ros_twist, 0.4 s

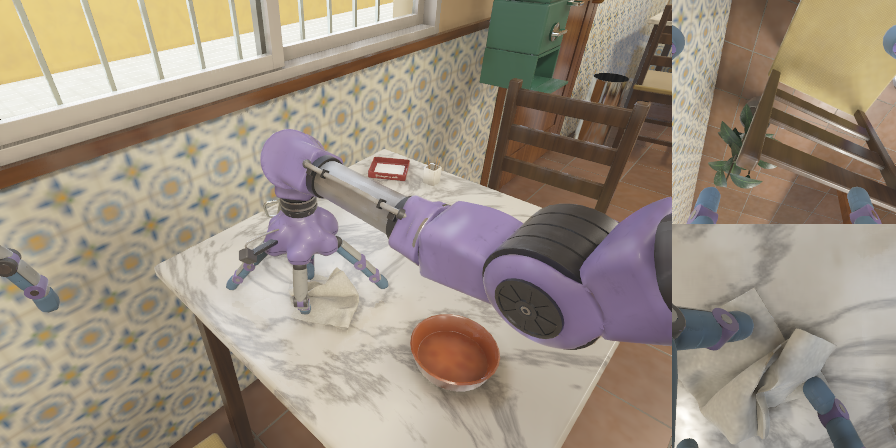R 707 -378 767, 0 0 -100, 65 -76 0, 66, tips 0 -47 175, 141 0 162, 0 39 173, -141 0 162. L 798 75 998, 6 5 -100, -47 -88 -7, 195, tips 0 110 179, 110 0 179, 0 -110 179, -110 0 179. Camera 269 5 1326, 56 -60 -58, -74 -67 -3

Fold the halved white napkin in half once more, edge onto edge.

right_twist: {linear: {x: 0.003, y: -0.009, z: -0.001}, angular: {x: 0.00, y: 0.00, z: -0.04}}
right_gripper: {position: 0.096}
right_thumb: {thumb_x: 0.000, thumb_y: -0.054, thumb_z: 0.016}
right_index: {index_x: 0.016, index_y: 0.000, index_z: -0.015}
right_middle: {middle_x: 0.000, middle_y: 0.086, middle_z: 0.030}
right_ring: {ring_x: -0.016, ring_y: 0.000, ring_z: -0.015}
left_twist: {linear: {x: 0.000, y: 0.000, z: 0.000}, angular: {x: 0.00, y: 0.00, z: 0.00}}
left_gripper: {position: 0.195}
left_thumb: {thumb_x: 0.000, thumb_y: 0.000, thumb_z: 0.000}
left_index: {index_x: 0.000, index_y: 0.000, index_z: 0.000}
left_middle: {middle_x: 0.000, middle_y: 0.000, middle_z: 0.000}
left_ring: {ring_x: 0.000, ring_y: 0.000, ring_z: 0.000}
